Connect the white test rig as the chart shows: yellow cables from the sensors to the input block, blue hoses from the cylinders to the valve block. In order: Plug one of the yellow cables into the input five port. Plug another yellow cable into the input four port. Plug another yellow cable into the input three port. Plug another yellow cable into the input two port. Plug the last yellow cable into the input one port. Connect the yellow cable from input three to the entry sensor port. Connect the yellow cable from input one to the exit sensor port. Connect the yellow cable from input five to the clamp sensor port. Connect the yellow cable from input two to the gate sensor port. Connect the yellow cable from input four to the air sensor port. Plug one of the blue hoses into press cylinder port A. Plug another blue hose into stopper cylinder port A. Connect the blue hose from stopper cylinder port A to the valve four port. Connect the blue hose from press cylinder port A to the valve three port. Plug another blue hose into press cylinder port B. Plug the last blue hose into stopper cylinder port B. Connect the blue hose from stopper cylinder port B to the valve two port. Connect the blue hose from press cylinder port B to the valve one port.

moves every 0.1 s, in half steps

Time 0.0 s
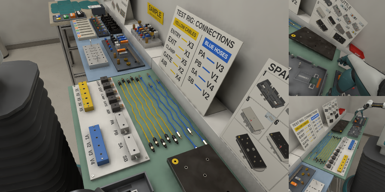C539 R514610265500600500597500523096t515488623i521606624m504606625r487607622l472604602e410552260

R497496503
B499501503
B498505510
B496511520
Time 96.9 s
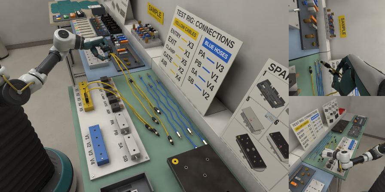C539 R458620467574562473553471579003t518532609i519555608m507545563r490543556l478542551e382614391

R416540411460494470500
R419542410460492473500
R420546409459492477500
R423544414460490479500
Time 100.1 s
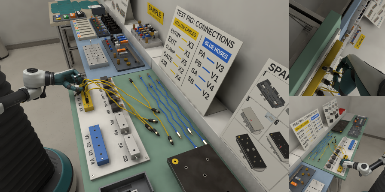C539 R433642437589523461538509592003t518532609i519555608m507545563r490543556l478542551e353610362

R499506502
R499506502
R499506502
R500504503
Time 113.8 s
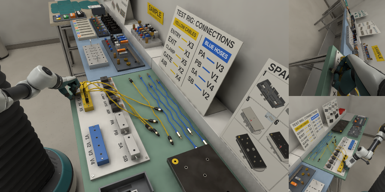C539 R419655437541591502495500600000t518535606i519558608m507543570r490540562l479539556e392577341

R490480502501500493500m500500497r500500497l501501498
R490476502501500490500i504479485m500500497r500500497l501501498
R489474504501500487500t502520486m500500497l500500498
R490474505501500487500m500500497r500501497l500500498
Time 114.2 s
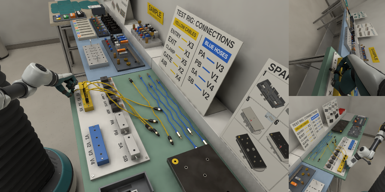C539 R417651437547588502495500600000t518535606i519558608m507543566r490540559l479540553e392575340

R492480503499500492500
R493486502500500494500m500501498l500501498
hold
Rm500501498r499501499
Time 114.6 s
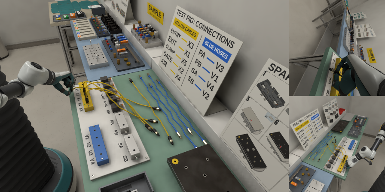C539 R417648437550586502495500600001t518535606i519558608m507545563r490541557l478541551e391574339

hold
hold
R501492511506502484500r500502499
R504484520512504468500
R502476528513508455500
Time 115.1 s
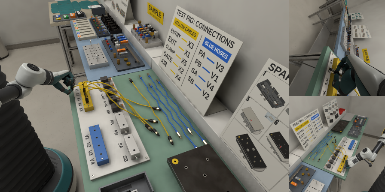C539 R418646439561579506497495600001t518536606i519558608m507545562r490543556l478541551e382581338

R499470534509508450500
R496458547508512446500
R493444563506512441500
R498434570503516442500
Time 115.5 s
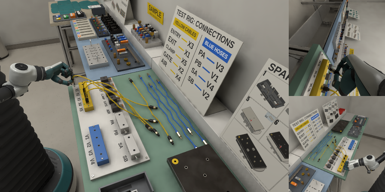C539 R418637448586551503502491600001t518536606i519558608m507545562r490543556l478541551e355599347

R515436559498522442500
R534456527491526450500
R550494485485526466500
R551526460483524480500
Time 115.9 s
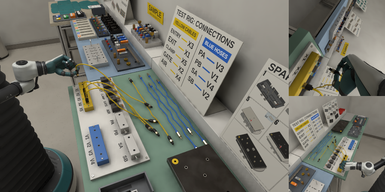C539 R426630450596524485517495598001t518536606i519558608m507545562r490543556l478541551e349609360

R537542461486516488500
R517542478492508493500
R504534493
R500524500
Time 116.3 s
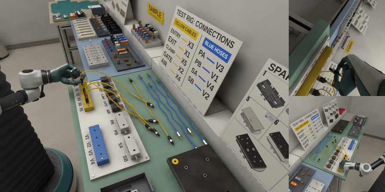C539 R430638445596519479522499598001t518536606i519558608m507545562r490543556l478541551e354609359

hold
hold
hold
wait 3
R499496502t502520487i504479484
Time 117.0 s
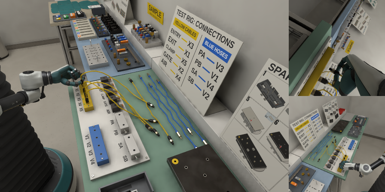C539 R430639445596519479522499598001t518536606i519558608m507545562r490543556l478541551e354609360

hold
hold
hold
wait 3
R502506504496502502500
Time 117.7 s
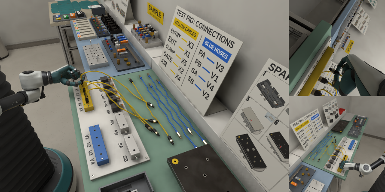C539 R430639445596519478522499598001t518536606i519558608m507545562r490543556l478541551e354609359

R502514504492502503500
R502516504
R500514503496500502500
R500510503
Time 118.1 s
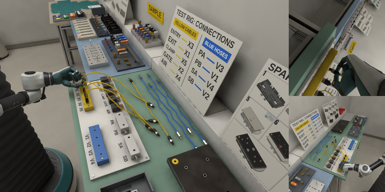C539 R430642445595520477523503597001t518536606i519558608m507545562r490543556l478541551e353610361

R499506502
R499504502
R499504502
R500504503
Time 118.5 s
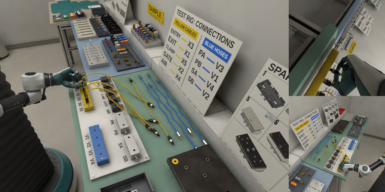C539 R430643445595520477523503597001t518536606i519558608m507545562r490543556l478541551e353610361

R500504503
hold
hold
R499502502
hold
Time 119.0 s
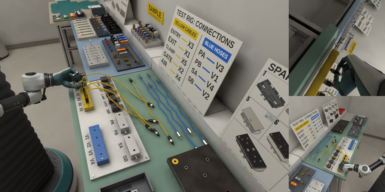C539 R430643445595520477523503597001t518536606i519558608m507545562r490543556l478541551e354610362

hold
R499504502
R499508502
R498512499
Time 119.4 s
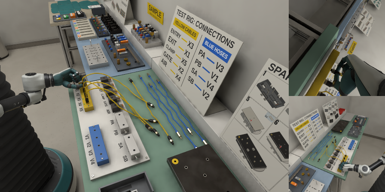C539 R430644445595520477523503597001t517536606i519558608m507545562r490543556l478541551e354610362

R498514499t503520488i504479483
R498516499
R500518497
R501520496
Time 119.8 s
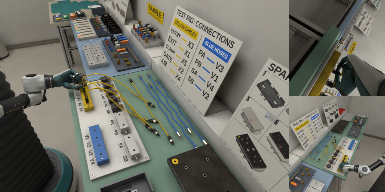C539 R430645445595520477523503597000t516536605i519558608m507545562r490543556l478541551e354610362

R501520496
R500520494
R500522494t505520487i504479485
hold
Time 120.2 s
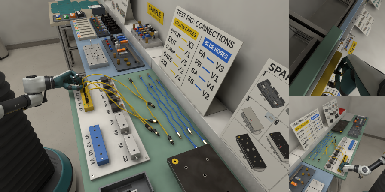C539 R430646445595519477523502597000t514536605i519558608m507545562r490543556l478541551e354610362

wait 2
R500512497t503510495i502488494
R500506500t501500500i500499500
R500498503t500498500i500502500
R500492506t500496501i500504500
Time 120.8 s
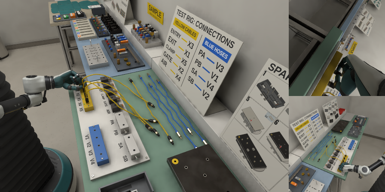C539 R430647445595521477523503597002t513535605i518560608m507545562r490543556l478541551e354610362

R498490506t500495501i500504499
R491488508
R470480511t500498499i500501500
R454470516503502503500t502500500i500501501m500499505r500499502l500498502
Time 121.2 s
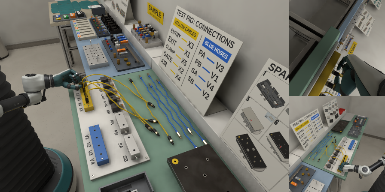C539 R428645446595520477523503597009t513530606i518563608m507545562r490543556l478541551e351610362

R469460521519510511500t503500500i500501500m500499506r500498506l500498505
R498454527537516522500t503500501m500501507r500498504l501498505
R519450533550520531500m500500506r500497504l501500502
R525448535553520533500m500500505r500498504l501500502
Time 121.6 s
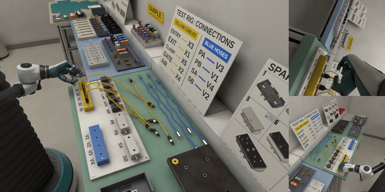C539 R426637450589537475532487594009t517530606i518564608m507544570r490540561l479539556e346612367

R529444536553518536500t501500500l500500502
R536444537552516538500m500500502
R548450537545514540500r500501502l500500502
R558464534535510542500
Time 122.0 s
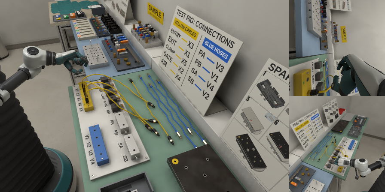C539 R432629457574565483548467581009t517530606i518564608m507544574r490539565l478539558e355615373

R565480535523504541500
R572494536513500540500
R579512534506500542500
R584526531501500544500
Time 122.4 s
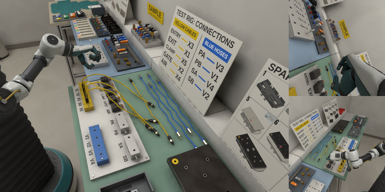C539 R446628464552585491558472577009t517530606i518564608m507544574r490540566l479539559e382610375

R590538528502504547500
R594546524506508548500
R593554518515512550500
R592558514523516552500
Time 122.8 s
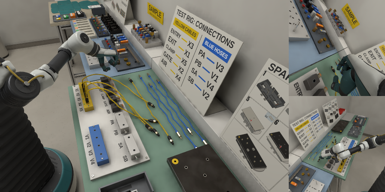C539 R463638468522597493567490573009t517530606i518564608m507544574r490540566l479539559e402599381

R581552507527520548500
R568544504530522542500
R550534501527522529500
R535526499523518523500
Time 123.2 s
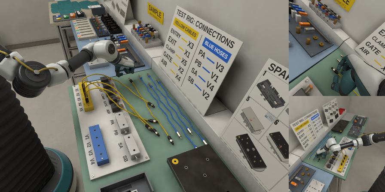C539 R476647470494599510578499562009t517530606i518564608m507544574r490540566l479539559e409594387

R524518497518514516500
R517510499512510511500
R508504499507506504500
hold
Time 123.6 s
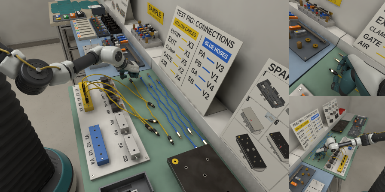C539 R480650470486597520583500556009t517530606i518564608m507544574r490540566l479539559e411594388

hold
hold
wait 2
R496498499
R494498498
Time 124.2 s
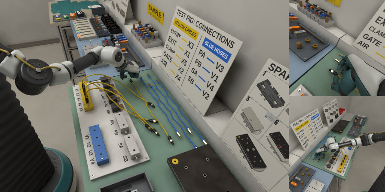C539 R480650470487597520583500556009t517530606i518564608m507544574r490540566l479539559e410594388

hold
hold
hold
R505504504499508502500
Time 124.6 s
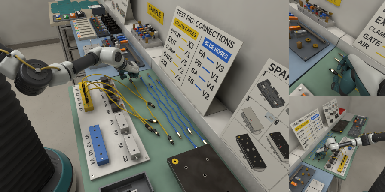C539 R480651470487597520583500556009t517530606i518564608m507544574r490540566l479539559e410594388

R509510508499514502500
R512516511499518502500
R511516509498516499500
R508522507498512499500
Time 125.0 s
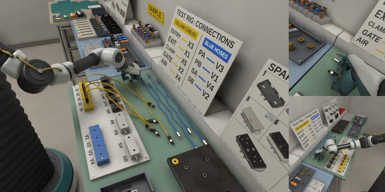C539 R483654472488597521589501546009t517530606i518564608m507544574r490540566l479539559e408597393

R502528504
R499526502
R497522500
R498514499
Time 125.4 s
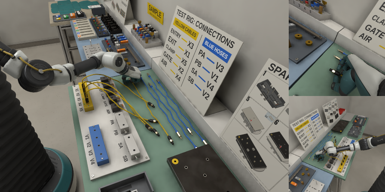C539 R483660472489597521589501545009t517530606i518564608m507544574r490540566l479539559e406599397

R498510499
hold
Ri499500500
hold
hold
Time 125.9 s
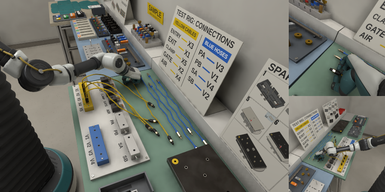C539 R483660472489597521589501545009t518530606i518564607m507544574r490540566l479539559e406599398

Rt500505501i501496501
hold
Ri501495500
Ri500495500
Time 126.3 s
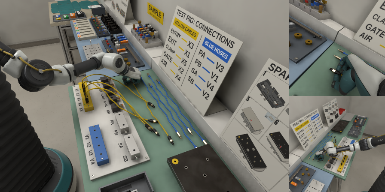C539 R483660472489597521589500545003t518534607i519560608m507544574r490540566l479539559e406599398

Rt500501498i500496498
Rt501510494i502489493m500500497r500500498l500500498
Rt502518489i504483488r500500497l501500497
Rt503519488i504482488m500500497r500500497
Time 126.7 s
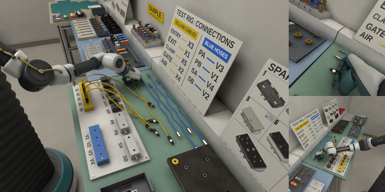C539 R483661472489597521589501545000t518535605i519558606m507544571r490540563l479539557e406599398

R497496500t503520489i504481489m500500497r500500497l501501497
R497490500t502518490i503483490m500500497r500500497
R497480500t502514493i503486493m500500497r500500497l500500498
R497470500t501510495i502490495m500500497r500500497l500500498
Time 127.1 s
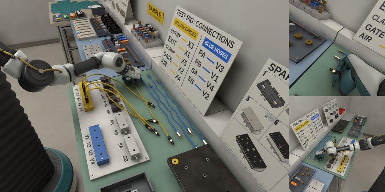C539 R483659472489597520589501545000t518536605i518558607m507544568r490540560l479540554e406599398

R497464500t501508496i501491496m500500497l500500498
R497462500m500500497r500501497l500501498
R498466499m500500497
R499474502
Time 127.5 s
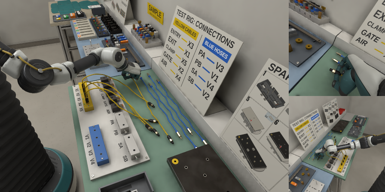C539 R483653472489597521589501545001t518535606i518558607m507544564r490541557l479541552e408597394

R497486500m500501498r499501499l500501499
hold
R497496500
Rr500502499
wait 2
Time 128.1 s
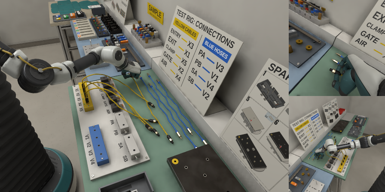C539 R483652472489597521589501545001t518535606i518558607m507545562r490543556l478542551e409597394

R493480526499494492500
R488464556499488480500
R482444585497482470500t501510495i502490495
R475436595495480466500t502509496i502491496
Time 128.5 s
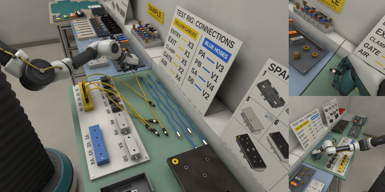C539 R481645483500598519584490553001t517535606i518558607m507545562r490543556l478542551e406599400

R468428600492478461500
R458424599490478454500t501509496
R448424587485480447500t501510495i501490494
R435428571479482442500
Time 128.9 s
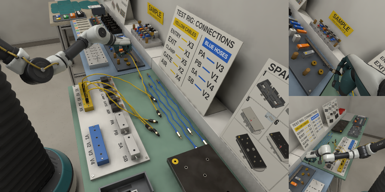C539 R475631501529595512570470565001t518535606i518558608m507545562r490543556l478542551e398605414

R425446538475484438500
R416464501469486438500t502513493i503488493
R411488459465486437500t502515492i503486492
R409500431462488440500t502517491i501484490
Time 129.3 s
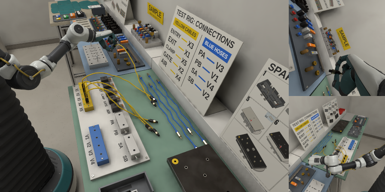C539 R460624499564576498548461579001t517536605i521557607m507545562r490543556l478542551e381613416

R410514411462490446500t503518489i499483488
R414520401464492453500t504520488i502481487
R419524395463490460500i503481487
R422528392462490464500
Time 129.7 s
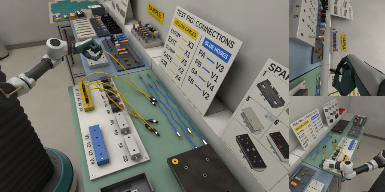C539 R445627480585551488532470590000t517536605i519558607m507545562r490543556l478542551e365619396

R425528392462488467500
R426530393463488470500
R432526398463486476500
R440526413467486479500
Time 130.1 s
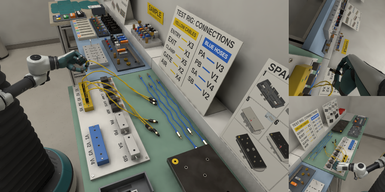C539 R432631460594531485519487597000t517536605i519558607m507545562r490543556l478542551e354615373

R458530439475490486500
R473536463484494491500
R489536485
R497530497t503516491i503484490
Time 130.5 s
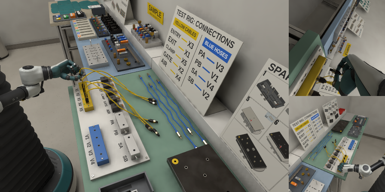C539 R427638453596524486515496599000t517536605i519558607m507545562r490543556l478542551e351611364

R499516502t503512494i502488493m500501499r500501499l500501499
Rt503508497i502491496
Ri500491495
R499498502m500500501
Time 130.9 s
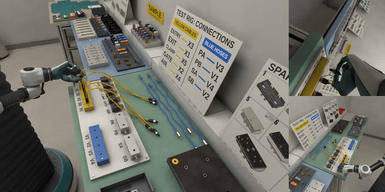C539 R427639453596524486515496599002t519535606i519558608m507546561r490544555l478543550e352611364

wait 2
Rt501510495r500499501l501499501
hold
R502498504
hold
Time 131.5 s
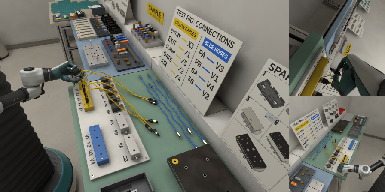C539 R427639453596524486515496599002t519534606i518558607m507546563r490543556l478542551e352611364

hold
R499498504
hold
hold
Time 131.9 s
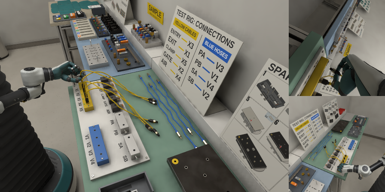C539 R427639454596524486515496599002t519534606i518558607m507546563r490543556l478542551e352611364

hold
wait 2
R497504500493498496500
R498508499488496492500
R498512499
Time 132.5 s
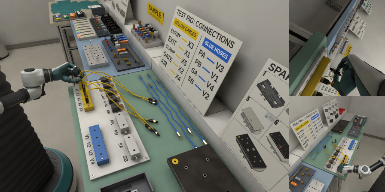C539 R427640453597521487514500599002t519534606i518558607m507546563r490543556l478542551e352611364

R499510502
R497508503
R497508503
R499508502
